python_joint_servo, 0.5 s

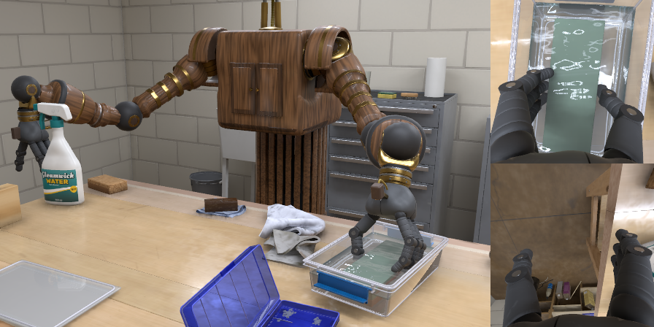R joints 51 23 62 16 -115 -102, 661 -453 60, 0 0 -100, 0 100 0, 126, tips 0 -75 145, 23 74 147, 0 74 147, -23 74 147. L joints 44 36 57 34 -78 62, 717 582 30, 48 3 -88, -13 -99 -10, 72, tips 0 46 145, 23 -36 146, 0 -43 147, -23 -43 147. Torso joints 747. Camera 1570 800 436, -83 -49 -25, -51 86 -1
right.servo_j([0.896, 0.406, 1.080, 0.275, -2.002, -1.777])
right.gripper.move(0.126)
right.move_thumb(0.000, -0.075, 0.145)
right.move_index(0.023, 0.074, 0.147)
right.move_middle(0.000, 0.074, 0.147)
right.move_ring(-0.023, 0.074, 0.147)
left.servo_j([0.767, 0.632, 0.991, 0.592, -1.357, 1.077])
left.gripper.move(0.072)
left.move_thumb(0.000, 0.046, 0.145)
left.move_index(0.023, -0.036, 0.146)
left.move_middle(0.000, -0.043, 0.147)
left.move_ring(-0.023, -0.043, 0.147)
torso.move(0.747)

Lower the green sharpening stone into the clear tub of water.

right.servo_j([0.895, 0.407, 1.081, 0.276, -2.003, -1.777])
left.servo_j([0.791, 0.636, 1.000, 0.586, -1.396, 1.082])
left.gripper.move(0.083)
left.move_thumb(0.000, 0.052, 0.145)
left.move_index(0.023, -0.049, 0.147)
left.move_middle(0.000, -0.050, 0.147)
left.move_ring(-0.023, -0.050, 0.147)
